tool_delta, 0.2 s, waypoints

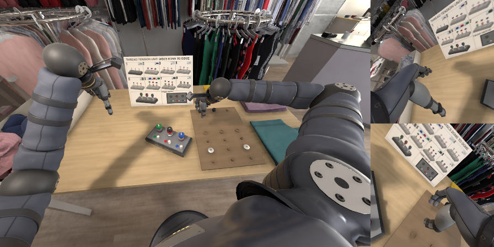R 79 427 469, 0 100 0, -24 0 97, 42, tips 15 19 124, 24 75 126, 6 75 126, -10 40 66, -21 39 59. L -305 308 391, 0 100 0, 47 0 -88, 96, tips 15 12 123, 21 -106 124, 4 -106 125, -13 -107 122, -28 -104 102. Base. Camera 546, 0 74 67, 100 0 0

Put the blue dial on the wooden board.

R563455499500500499501t500500500i500500500m500500500r500500500l500500500 L500500500 B501500500
